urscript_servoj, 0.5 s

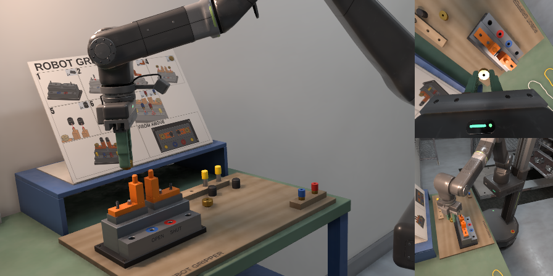R joints -33 54 49 0 77 -1, 649 301 1033, 0 0 -100, -56 83 0, 24. Torso joints 515. Base. Camera -28 998 1308, 55 -80 -25, -83 -55 -6
servoj([-0.5720, 0.9396, 0.8639, -0.0031, 1.3370, -0.0175])
rq_move(199)
set_torso([0.515])
set_base([0.000, 0.000, 0.0000])

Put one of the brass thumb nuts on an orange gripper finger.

servoj([-0.6375, 0.9267, 0.8242, -0.0010, 1.3939, -0.3300])
rq_move(255)
set_base([0.000, 0.000, -0.0002])
